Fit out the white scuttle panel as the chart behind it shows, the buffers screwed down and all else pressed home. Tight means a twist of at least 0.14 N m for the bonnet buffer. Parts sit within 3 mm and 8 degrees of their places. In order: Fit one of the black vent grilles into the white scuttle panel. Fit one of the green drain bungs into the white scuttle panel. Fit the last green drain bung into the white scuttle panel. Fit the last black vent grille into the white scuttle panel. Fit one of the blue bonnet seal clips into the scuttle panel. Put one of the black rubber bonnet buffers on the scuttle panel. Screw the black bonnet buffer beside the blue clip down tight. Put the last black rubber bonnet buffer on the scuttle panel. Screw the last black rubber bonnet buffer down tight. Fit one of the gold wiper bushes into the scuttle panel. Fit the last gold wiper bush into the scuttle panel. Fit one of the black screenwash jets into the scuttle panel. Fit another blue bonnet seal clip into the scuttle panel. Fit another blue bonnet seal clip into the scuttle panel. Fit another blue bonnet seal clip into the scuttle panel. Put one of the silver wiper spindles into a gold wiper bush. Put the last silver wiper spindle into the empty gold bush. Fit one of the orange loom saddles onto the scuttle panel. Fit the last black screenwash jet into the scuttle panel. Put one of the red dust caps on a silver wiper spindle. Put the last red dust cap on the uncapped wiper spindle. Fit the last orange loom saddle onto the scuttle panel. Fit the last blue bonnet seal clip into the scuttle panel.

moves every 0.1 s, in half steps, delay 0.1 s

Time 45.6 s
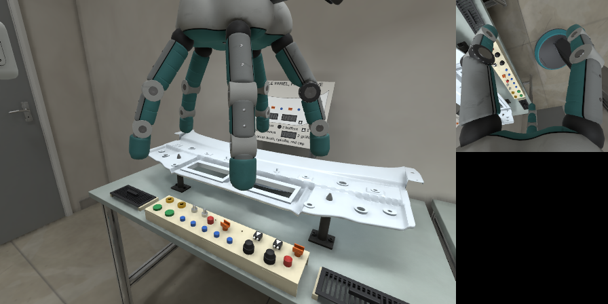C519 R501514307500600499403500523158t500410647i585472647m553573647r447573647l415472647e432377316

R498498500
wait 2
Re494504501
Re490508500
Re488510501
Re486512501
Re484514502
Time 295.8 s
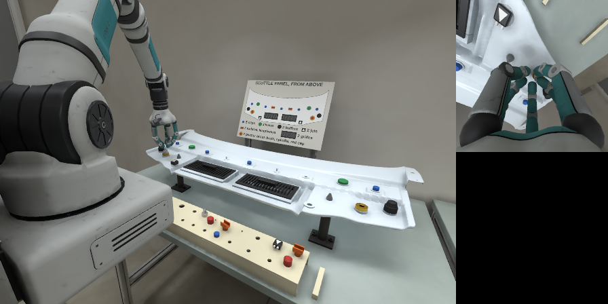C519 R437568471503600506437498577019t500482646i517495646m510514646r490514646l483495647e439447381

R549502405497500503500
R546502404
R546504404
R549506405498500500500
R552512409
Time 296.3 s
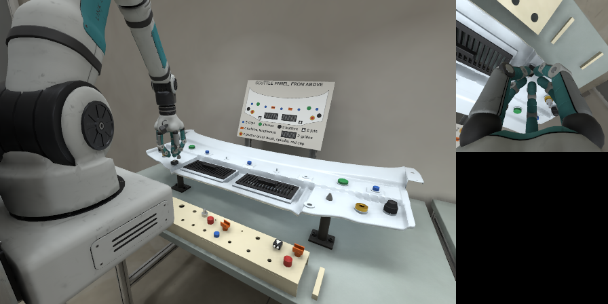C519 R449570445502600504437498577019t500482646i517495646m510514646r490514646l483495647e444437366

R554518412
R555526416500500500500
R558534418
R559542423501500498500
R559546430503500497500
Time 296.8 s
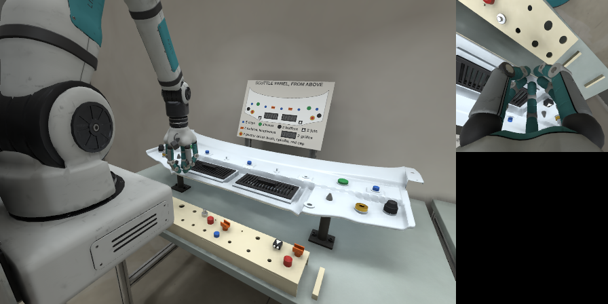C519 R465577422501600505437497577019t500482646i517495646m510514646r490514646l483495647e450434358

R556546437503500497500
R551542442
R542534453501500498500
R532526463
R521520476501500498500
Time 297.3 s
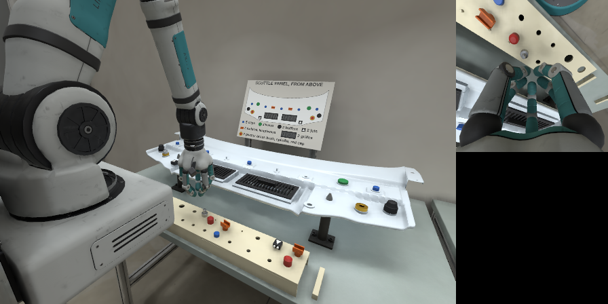C519 R478589408503600507436496577019t500482646i517495646m510514646r490514646l483495647e458436360

R515514484
R510510491
R505510497
R502508500
R500506502
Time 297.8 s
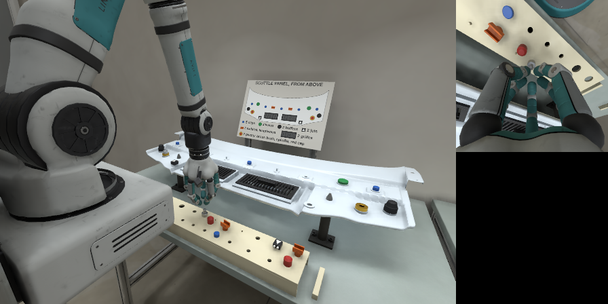C519 R481593405503600508437496577019t500482646i517495646m510514646r490514646l483495647e460438362

hold
hold
R501500498
R501510498
R501522498
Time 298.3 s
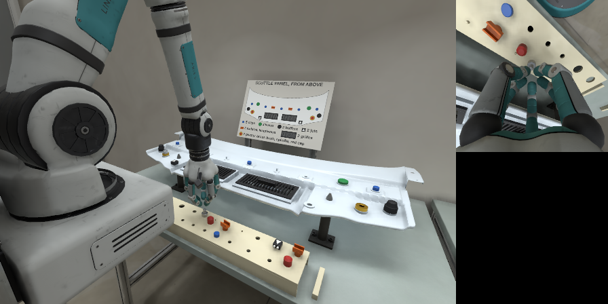C519 R481594406504600508436496577019t500482646i517495646m510514646r490514646l483495647e461439364

R502532500502500500500
R502536501
R502530501
R502518500
R500508498
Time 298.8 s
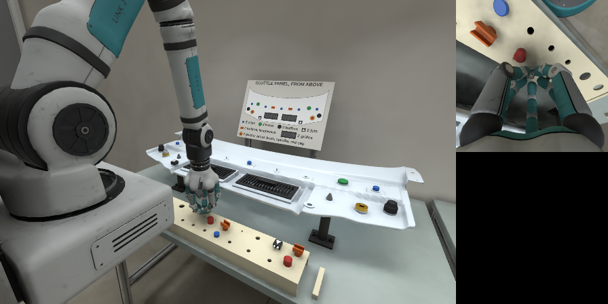C519 R482602406504600508436496577019t500482646i517495646m510514646r490514646l483495647e464444371

hold
hold
Rt500501500i498500500m500499500r501499500l502501500
Rt500505500i495501500m498497500r503496500l505502500
hold
Rt500505500i495502500m497497500r503496500l506502499
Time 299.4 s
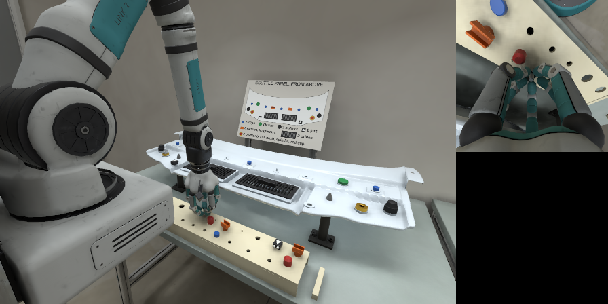C519 R481603406504600508436496577015t500485647i514495647m510513646r491512647l486496647e465444372

Rt500505500i495502500m497496500r503496500l506502499
Rt500505500i495502500r503496500l506502500
Rt500501500i494502500m497496500r500499500l501500500
Ri499500499m497495500
Rt500506497i491502495m496494496r505492495l510503495
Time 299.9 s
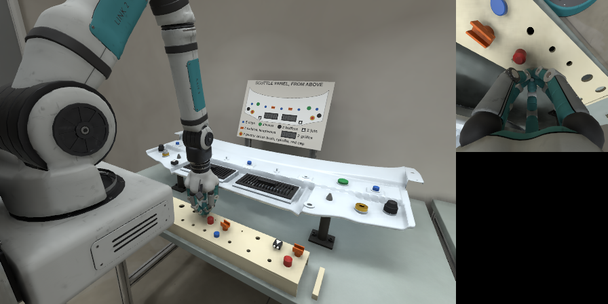C519 R481603406504600508436496577008t500489648i511497649m507510648r493510648l488497648e465444372

Rt500517490i478507484m488484486r514481485l524507484
Rt500521487i472509479m485479480r518476479l530509478
Rt500521486i470510477m484478479r518476478l530509477
Rt500521486m483478479r518476478l530509477
Rt500521485i471509476m483478478r518475477l530509476
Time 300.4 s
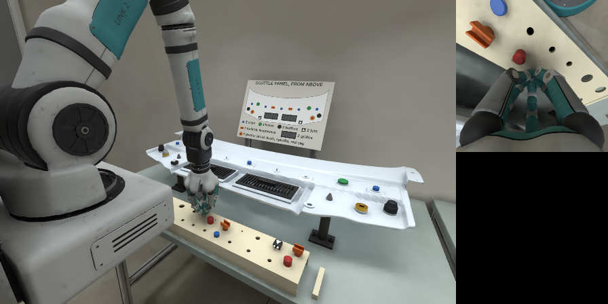C519 R481603406504600508436496577004t500491646i509497647m506508646r494508647l491497647e465444372

Ri470509476m482477477l531509475
Rt500522485r519474476
Rt500522484i469510475m481476476r519474475l532509474
R501496498t500523484i469510474m481476475r520473474l533510473
R499486496t500523483i468510473m480475474r520472473l533510472
R499474494i468510472m480475473
R499458494t500524483i467510472m480474473r521472472l534510471
R500446494t500525482i466511471m479474472r521471471l535510470
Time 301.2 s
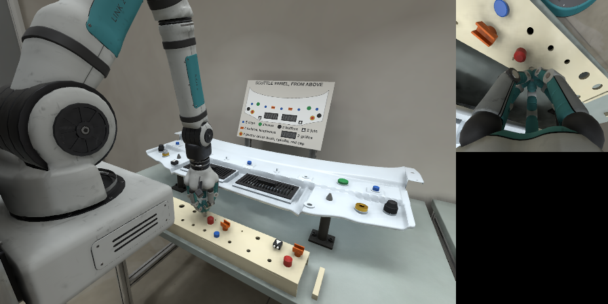C519 R481598406504600508437496577003t500491646i509497647m506508646r494508647l491497647e462441367

R504444493i466511470m479474471r521471470
R514446488
R537446483498500500500
R562442474496500501500
R575438469496500501500
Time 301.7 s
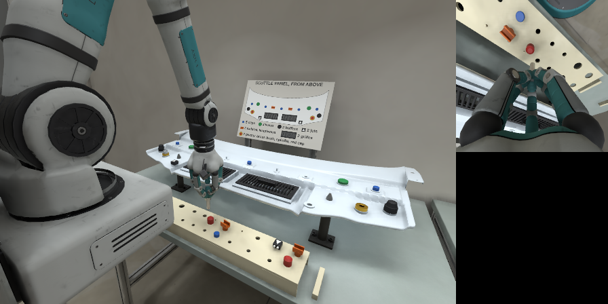C519 R489583402503600507436497577003t500491646i509498647m506508646r494508647l491497647e458433352

R580434466496500501500
R582434465496500501500
R582434465496500499500
R584438467496500499500
R589446470496500501500
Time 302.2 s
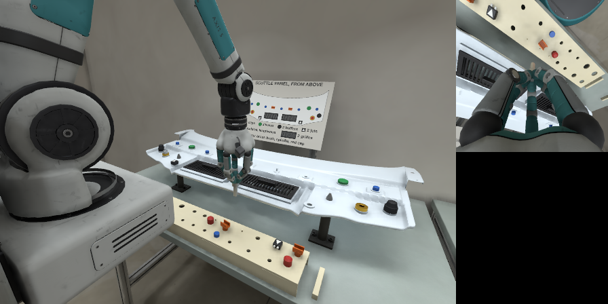C519 R511565393502600504436498577003t500492646i508497646m508508646r491506646l492496647e458430341

R596456472496502501500m476474470r526474470l534513470
R600464473i468509472r529477471l534512469
R603476476496500499500t500523482i467510470m475475470r529478471
R606488480r530477470
R607498484
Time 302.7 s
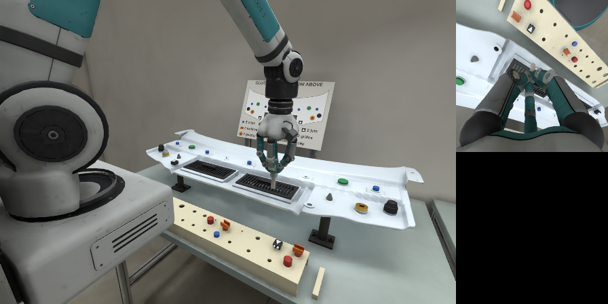C519 R539557386501600502437500577004t500494645i508499646m508509646r489506647l492497647e469433342

R607502484500500500500r526473469
R605502484
R605502484r527473469
R605502484
R603502485498500500500
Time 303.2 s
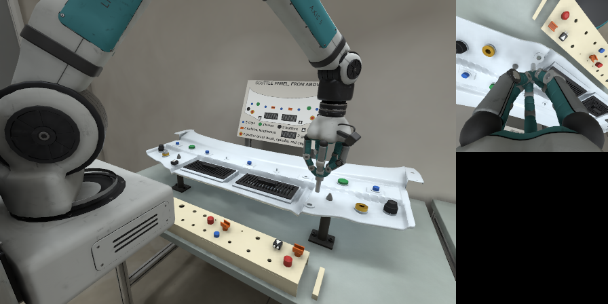C519 R569558382501600501437499577004t500494645i508499646m507509646r488505647l492496647e488443346

R593502485
R580502488
R560502491
R544502493
R530500495
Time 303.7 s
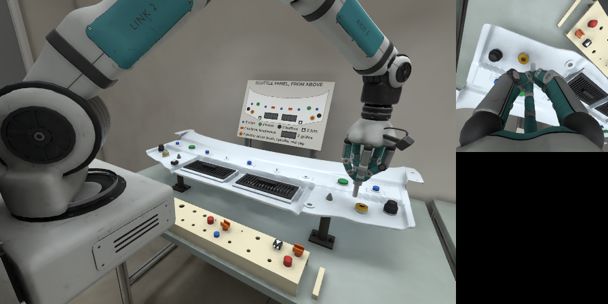C519 R589559379500600501437499577004t500494645i508499646m507509646r488505647l492496647e501455347

R518500498
R510502500
R507504502
R503504503
R499506502
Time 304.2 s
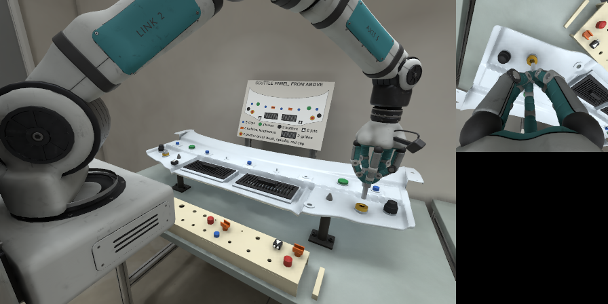C519 R593561379500600501437500577004t500494645i508499646m507509646r488505647l492496647e504458347

hold
hold
R498496500
hold
R498500500
R496506499501500496500
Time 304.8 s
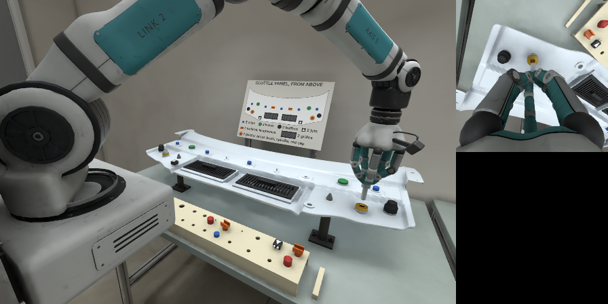C519 R593561380500600501437500577004t500494645i508499646m507509646r488505647l492496647e504458348

R496514499502500493500
R496516499502500493500
R498516499
R498512499500500498500
R498510499
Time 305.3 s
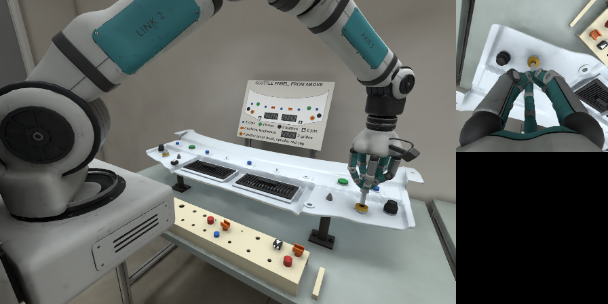C519 R593566380504600502437501578004t500494645i508499646m507509646r488505647l492496647e504458348

R498508499
R498508499
hold
hold
hold
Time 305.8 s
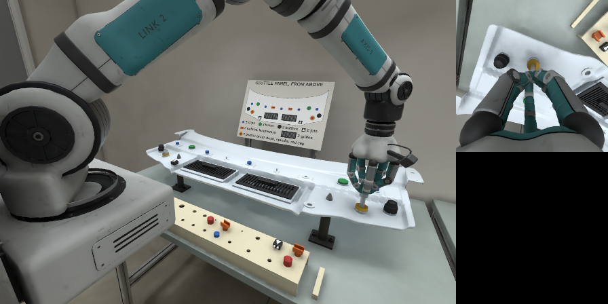C519 R593568380504600501437502578004t500494645i508499646m507509646r488505647l492496647e505458348

hold
hold
R494496501
hold
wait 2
R498508499
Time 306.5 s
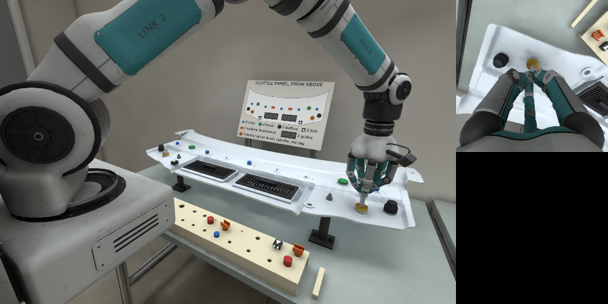C519 R592568380505600501437502578004t500494645i508499646m507509646r488505647l492496647e504458348

R498518499
R498526499
R498528499
R496528499
R497524503
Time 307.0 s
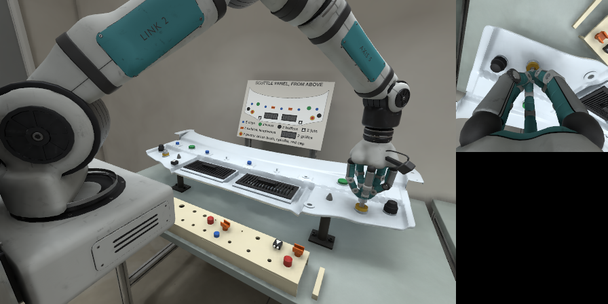C519 R593573379505600501437502578004t500494645i508499646m507509646r488505647l492496647e506461349

hold
R495502503
R495500503
hold
hold
R498498500
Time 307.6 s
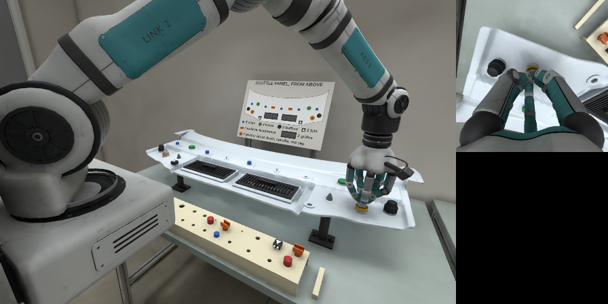C519 R593575379505600501437502578004t500493645i508499646m507509646r488505647l492496647e507461349

hold
R496498501
hold
R498496499
hold
Rt500522482i468509470m476473470r527474469l534513468
Ri468510470m475473470r526474469
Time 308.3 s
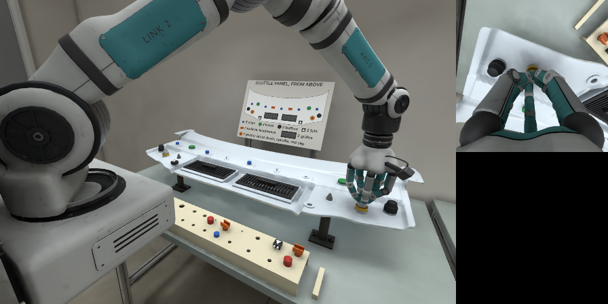C519 R593575379504600501437502577004t500494645i508499646m507509646r488505647l492496647e507461348

R498498500t500516488i477508481m480479481r518480480l524511480
Rt500504497i495503496m492493495r504494495l506504496
Rt500498500i503501501m498500500r497500500l497501501
Ri504502501r497500500l496501501
Rt500499499i503502500m498500499r497500500l498501500
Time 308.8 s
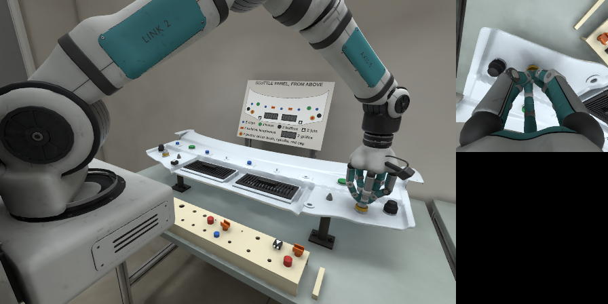C519 R593575379504600501437502577009t500491645i511499647m507511647r485506647l488496648e507461349

Rt500499499m498500499r498500500
Rt500496500i505500500m501502499r498502499l496500500
Rt500494500i505498500m503503499r500504499l495500499
Rt500494501m504503499l496501499
Ri502498500r501502499
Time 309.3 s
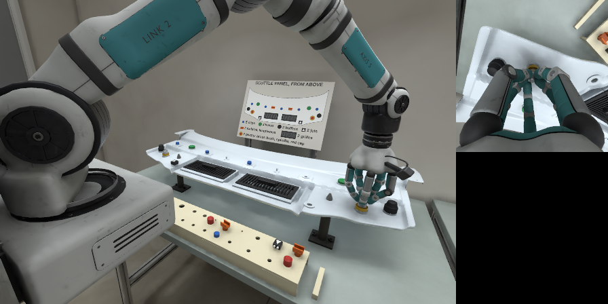C519 R593575379504600501437502577017t500486645i516499647m507514646r482510647l484495648e507461349

R498496499i500498500m501500500r504502499l499501500
R496488501t500500501m499499501r505502500
R495478503t500496501i503497500m501501501r502504500l497499500
R499468502t500493501i506497500m504504500r499506500l494497500
R510464500500496500500t500490500i509496500m506507500r496508500l491496500
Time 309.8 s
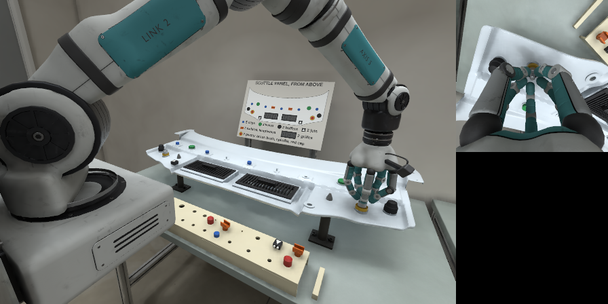C519 R592572380504600501437502578021t500482646i518496647m509515647r486514647l482496647e505460348

R530476497499492502500
R549492496499490504500m504504500l496498500
R563500495499486504500r500502500
R565504494499486504500
R550510496499490502500
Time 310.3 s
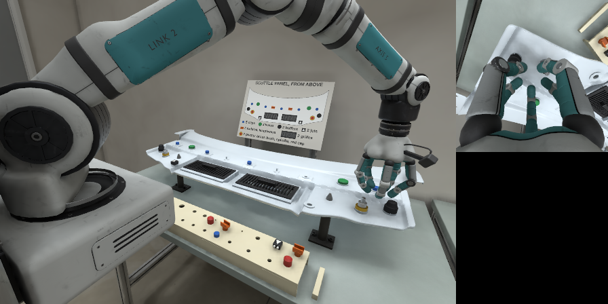C519 R605569379501600501430500571038t500473646i526492647m515521647r483521647l474492647e514472349

R532520496500492500500i500499500
R514528499500496500500
R502534500
R498532499
R498528499
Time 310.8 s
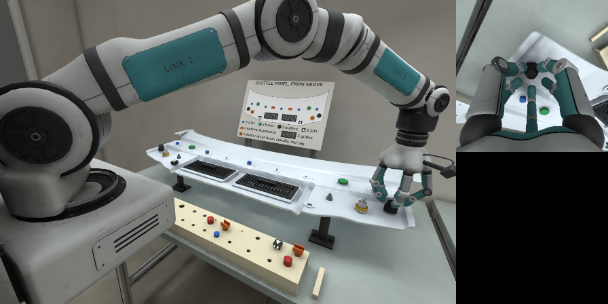C519 R611576379500600500427500568038t500473646i526492647m516522647r484522647l474492647e519481349

R498520499
R498514500
hold
hold
Ri499500499r501500500l502500499
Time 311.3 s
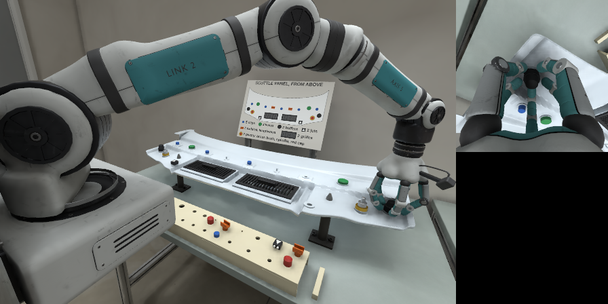C519 R611581379500600500427500568038t500473646i526492647m516522647r484522647l474492647e520483350

Rt500503500i496501499m498497500r503497500l505501499
Rt500504500i495502500m497496500r503496500l506501500
Rt500504500m497496500r503496500l505501500
Rt500504500i496502500m497496500r503496500l505502500
Rt500504501i495502500m497496500r503496500l506502500
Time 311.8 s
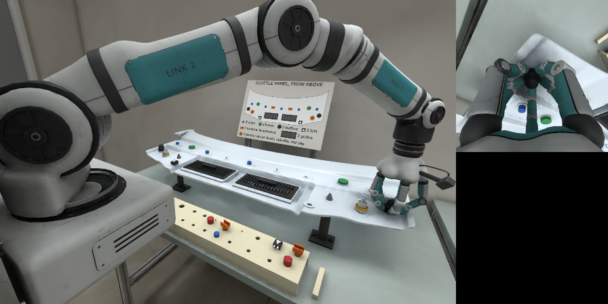C519 R611581379500600500427500568028t500477646i521493647m513518647r487518647l479493647e520483350

Rt500500501i499500500m497495500r503496500l501500500
Rt500506497i490503495m494492495r506492495l510503495
Rt500517489i476508484m485480484r514480484l525508483
Rt500527482i465512472m479471472r521471472l536512471
Rt500528481i463512470m478469470r522470470l538513468
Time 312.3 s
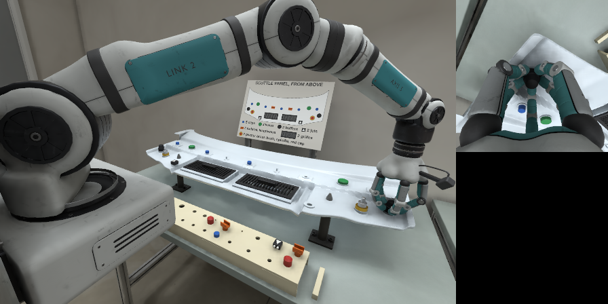C519 R611581379500600500427500568023t500479646i519494646m511516646r489515646l481494646e520483350

R498496499500506500500t500527482r522471471l537513470
R498496499500518500500i464512471
R496496499500524500500l537512470
R496496499500524500500l537510470
R496496499500524500500i464514471r519469472
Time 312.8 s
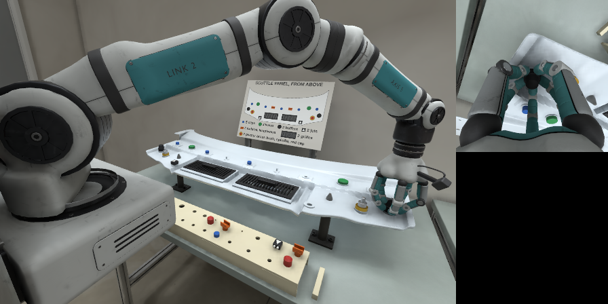C519 R611581379500600500438500578022t500480646i519491646m513514646r492516645l482496646e520483350

R495496497500522500500i465515471m475471470l536508471
R495496497500514500500i465517471r516468473l536506471
hold
Ri465518471m473473470l537503472
hold
Ri465519471m472473470r514467473l537502472
hold
R498496499500500500500
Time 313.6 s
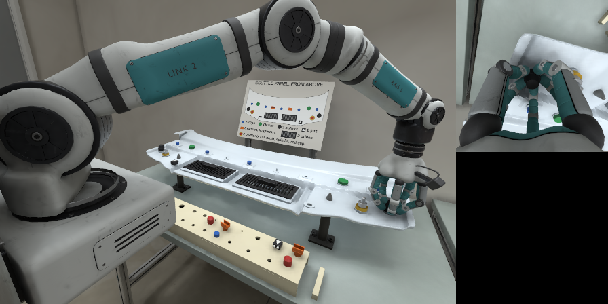C519 R611581379500600500445500584022t500480646i519491646m514513646r493516645l482497646e520483350

Ri466519470m472474470r513466473l538501471
hold
Rt501526482i466520470m471474470l538500471
hold
R498498499500500500500
Rt501526482i466520470r512466473l538499471
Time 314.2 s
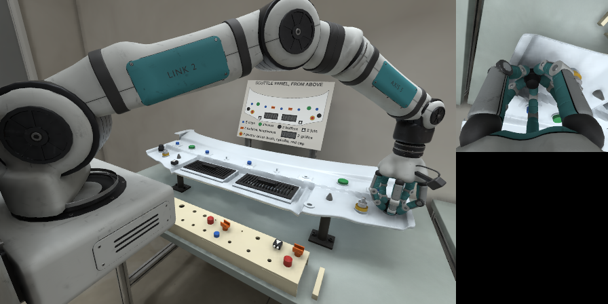C519 R611581379499600500443500582022t500480645i520492646m514514646r492516645l482496646e520484350

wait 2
Rt501518489i474513482m481480482r511476483l528502482
Rt500504498i494504497m494495497r502494497l507500497
Rt500499500i500501500m499500500r499500500l500499500
Ri500501500m500501500r499500500l499499500
Ri500501500r499500500
Rt500500499i501500499m500500499l500499499
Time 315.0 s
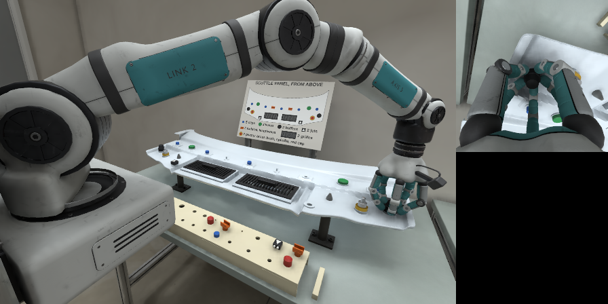C519 R611581379499600500444500583027t500478646i521491647m516516647r491519646l480496647e520484350

Rt500497499i503499499m501502499r498502499l498498499
Rt500494500i505500499m502506499r494504499l494496499
Rt500494501m502507500r493505500l493496500
Rt500497501i503501501m501505501r495503501l496497501
R496492501t500500501m500502501
R496482499501504498500r499500501
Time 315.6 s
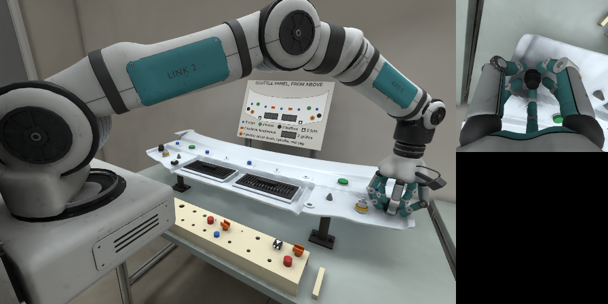C519 R612581379499600500444500583040t500472646i526491646m517522646r485523646l474492646e520484350

R493468498501506498500m499500500
R493450496500504500500
R488442495500504500500t500502500i498500500m498499500r501498500l501501500
R472454488500510500500t500504499i494502498m496495498r503495498l505502498
R453470479500516500500t500501500i499500500m499499500r500499500l500501500
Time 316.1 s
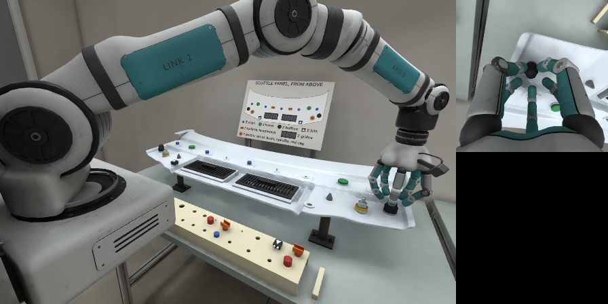C519 R610571378500600500448500586038t500473647i526492647m516522647r484522647l474492646e516474348

R432486467500524500500l500500501
R414496460500530500500r499501501l499499501
R407502457500532500500i501500500
R405502456500534502500
R403504456500534502500
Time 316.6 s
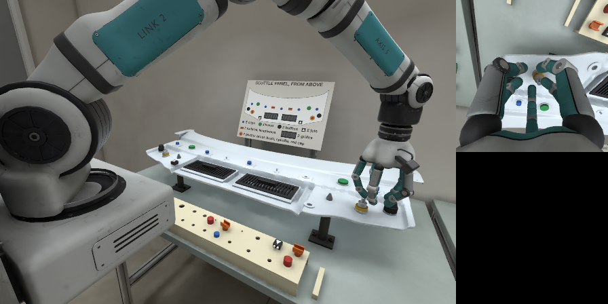C519 R589569368501600500472500596036t500474647i525492647m515521647r484521647l475492647e502454342

R401508459499534502500
R400518463499536502500
R404530472500538500500
R410544487500538500500
R418556500499536502500
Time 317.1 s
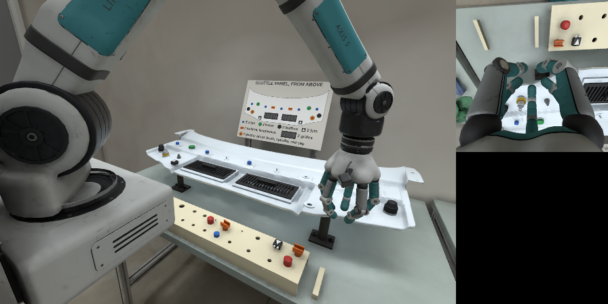C519 R563575359501600500507499600036t500474647i525492646m515521647r485521647l475492647e489443339

R432560509500532502500
R446558514500528500500
R460548514500522500500
R470538512500516500500
R481526507500510500500
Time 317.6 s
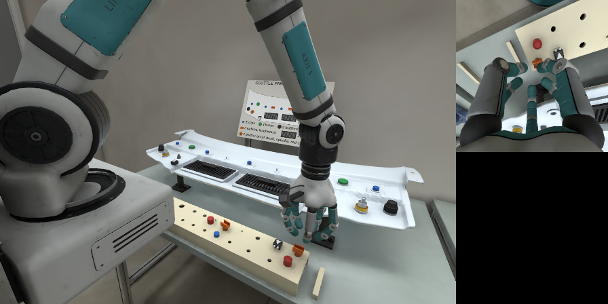C519 R547590362501600500533500594036t500474647i525492646m515521647r485521647l475492647e491445343

R489516505500504500500
R495510503500502500500
R499510502500502500500
R500508502
R502506501
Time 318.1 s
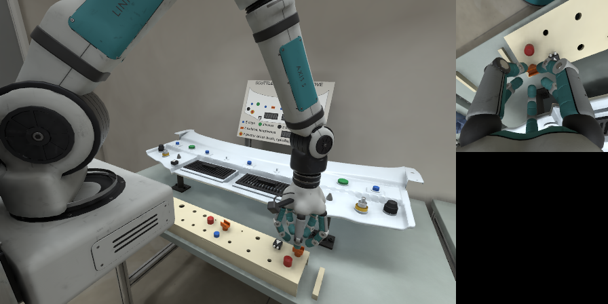C519 R545595364500600499537500593036t500474647i525492646m515521647r485521647l475492647e493447345

R502502500
hold
hold
R501510498r500501500
R504522499
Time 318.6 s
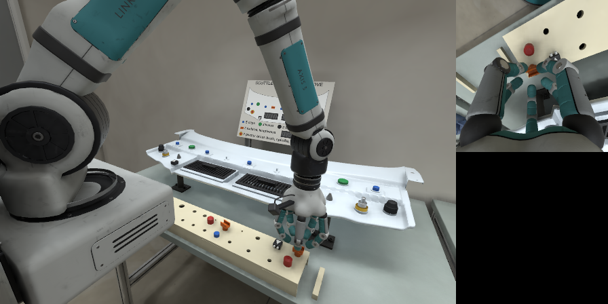C519 R546596364501600500537500593036t500474647i525492646m515521647r485521647l475492647e494448345

R502532501
R503536503
R500532502
R498520499
R498508499502500500500
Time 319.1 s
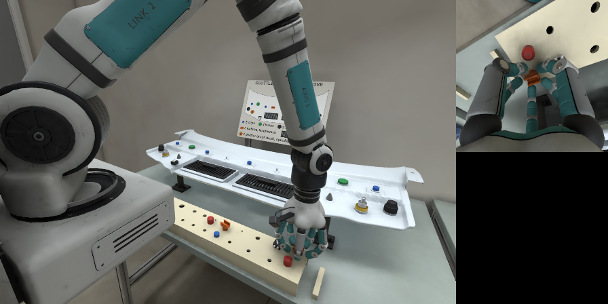C519 R547605365500600499537500593036t500474647i525492646m515521647r485521647l475492647e500453347

hold
hold
hold
Rt500503500i497501500m498497500r502497500l503502500
Rt500505500i496501500m497496500r503496500l505502500
Rt500505500i496501500m497496500r503496500l505502500
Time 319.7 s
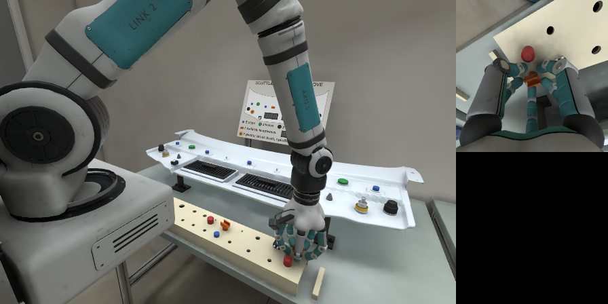C519 R547605365500600500537500593031t500476647i523493647m514519647r486519647l477493647e500453347

Rt500505500i495501500m497496500r503496500l505502500
Rt500505500i495501500m500499500r503496500l505502500
Rt500505500i495502500r503496500l501500500
Rt500505500i500500499m500500499r503495500
Rt500505500r501499499
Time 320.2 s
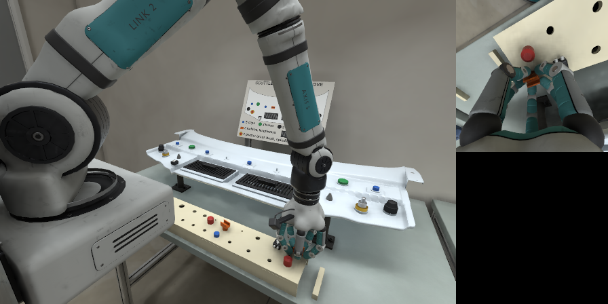C519 R547605365500600500537500593022t500484647i520494648m513518647r489515648l480494648e500453347

Rt500502500i497501499m499498499r502498499l503501499
Rt500503497i492503497m496494497r504494496l508502496
Rt500505496i489504496m494492496r506491495l511503495
Rl510503495
Ri491502496l509503496
